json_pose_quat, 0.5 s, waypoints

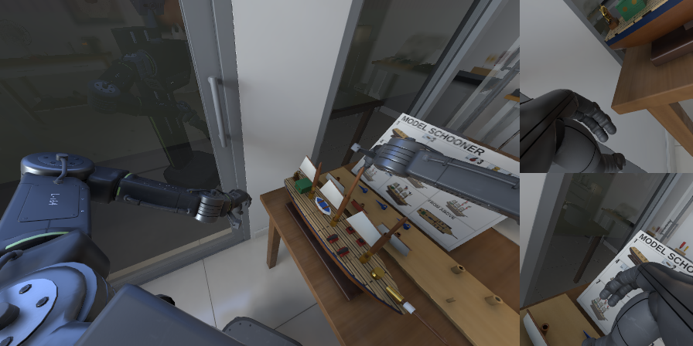R 652 -139 942, 30 16 -94, 91 -35 23, 46, tips 13 10 105, 20 69 105, 5 69 105, -8 34 56, -18 33 50. L 453 214 782, 17 -3 -98, -97 17 -17, 21, tips 13 -23 105, 19 -57 105, 5 -56 105, -8 -34 55, -18 -32 50. Base. Camera 131 30 1315, 67 26 -69, 35 -94 0
{"right": {"position": [0.652, -0.139, 0.942], "rotation": [0.022, 0.803, 0.570, 0.172], "gripper": 0.046, "thumb": [0.013, 0.010, 0.105], "index": [0.020, 0.069, 0.105], "middle": [0.005, 0.069, 0.105], "ring": [-0.008, 0.034, 0.056], "little": [-0.018, 0.033, 0.050]}, "left": {"position": [0.453, 0.214, 0.782], "rotation": [0.055, -0.641, 0.763, -0.067], "gripper": 0.021, "thumb": [0.013, -0.023, 0.105], "index": [0.019, -0.057, 0.105], "middle": [0.005, -0.056, 0.105], "ring": [-0.008, -0.034, 0.055], "little": [-0.018, -0.032, 0.050]}, "base": [0.000, 0.000, 0.000]}

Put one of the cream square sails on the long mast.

{"right": {"position": [0.692, -0.129, 0.822], "rotation": [-0.042, 0.864, 0.487, 0.120], "thumb": [0.013, 0.011, 0.104], "middle": [0.005, 0.069, 0.106], "ring": [-0.008, 0.034, 0.055], "little": [-0.017, 0.033, 0.050]}, "left": {"position": [0.453, 0.215, 0.782], "thumb": [0.012, -0.023, 0.104], "ring": [-0.008, -0.034, 0.056], "little": [-0.017, -0.032, 0.050]}}
